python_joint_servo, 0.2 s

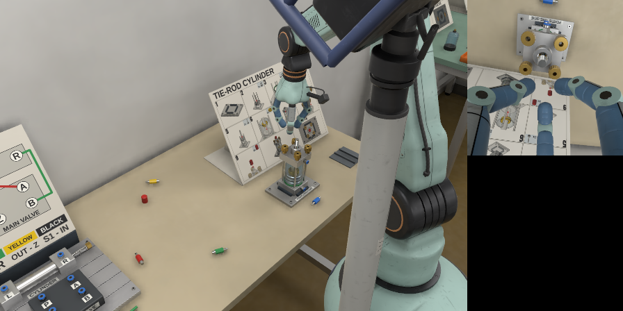R joints 12 14 110 1 52 -89, 432 -94 226, 0 0 -100, 23 97 0, 25, tips 0 -21 147, 18 10 146, -17 10 146. Torso joints 320. Base. Camera -307 653 916, 64 -47 -61, -60 -80 0
arm.servo_j([0.216, 0.250, 1.917, 0.017, 0.905, -1.561])
arm.gripper.move(0.025)
arm.move_thumb(0.000, -0.021, 0.147)
arm.move_index(0.018, 0.010, 0.146)
arm.move_middle(-0.017, 0.010, 0.146)
torso.move(0.320)
base.move(0.000, 0.000, 0.000)

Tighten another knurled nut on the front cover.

arm.servo_j([0.200, 0.266, 1.944, 0.016, 0.862, -1.815])
arm.move_thumb(0.000, -0.022, 0.147)
arm.move_middle(-0.018, 0.010, 0.147)
